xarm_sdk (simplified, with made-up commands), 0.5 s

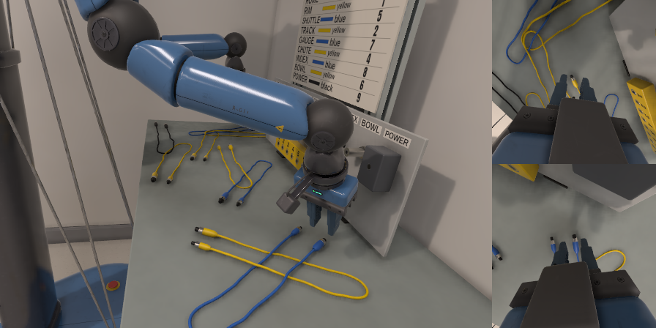R 546 -359 62, 34 24 -91, 58 -81 0, 27. L 502 226 128, 16 19 -97, 76 -65 -1, 28. Base. Camera 241 -778 362, 28 88 -38, 96 -26 12
right.set_servo_cartesian([545.7, -359.3, 61.9, 179.7, -24.8, 35.7])
right.set_gripper_position(245)
left.set_servo_cartesian([501.9, 226.0, 127.8, -179.7, -14.6, 49.2])
left.set_gripper_position(253)
base.move(0.0, 0.0, 0.0)

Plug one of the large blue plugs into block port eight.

right.set_servo_cartesian([544.4, -362.0, 25.8, 179.9, -25.2, 35.1])
left.set_servo_cartesian([500.1, 219.8, 120.3, -179.9, -16.1, 55.1])
base.move(-0.2, 0.1, 0.0)
